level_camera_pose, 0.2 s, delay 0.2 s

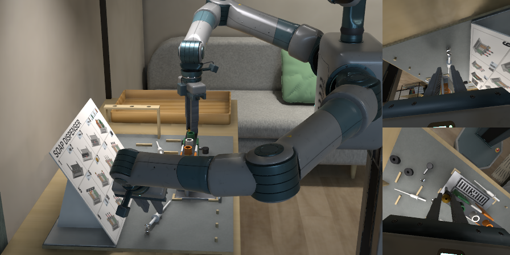R -2 671 1704, 0 100 0, 39 0 -92, 26. L -107 734 1287, 15 76 63, -97 0 23, 27. Base. Camera 1661, 0 37 93, 100 1 0
R499668676500600500539500408026 L473683572515576563403500523027 B500500500

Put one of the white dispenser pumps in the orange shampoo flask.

R499668676500600500437500422000
